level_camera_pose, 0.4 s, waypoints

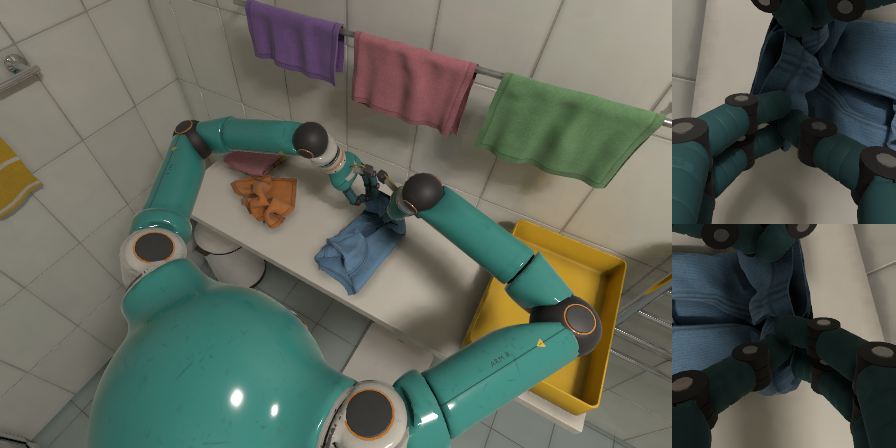R 123 701 587, -8 82 56, 69 -36 63, 0, tips 0 -4 144, 12 3 145, -12 5 146. L 67 702 629, 55 83 10, -41 37 -83, 0, tips 0 5 144, 12 -4 145, -12 -6 146. Base. Camera 1667, -2 79 61, 100 2 0
R531675397492582556569464563000t500500500i500500500m500500500 L517675407555583510459537417000t500500500i500500500m500500500 B500500500

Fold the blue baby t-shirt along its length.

R526675390491583555569465564000t500509496i500494498m500490496 L512675401555583509459537416000t500498499i500500499m500503498
